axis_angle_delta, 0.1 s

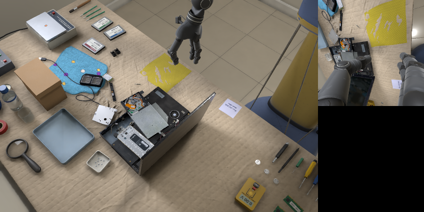R 575 -429 169, 35 -4 -94, -91 23 -35, 78, tips 0 -10 175, 15 90 178, -15 90 178. Camera 1180 72 1009, -39 -39 -83, -71 70 0

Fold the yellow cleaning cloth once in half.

position: -2.0 -2.7 -2.3; rotation: -0.24 -0.69 0.69 4.8; gripper: 7.9; thumb: 0.0 0.0 0.0; index: 0.0 0.0 0.0; middle: 0.0 0.0 0.0
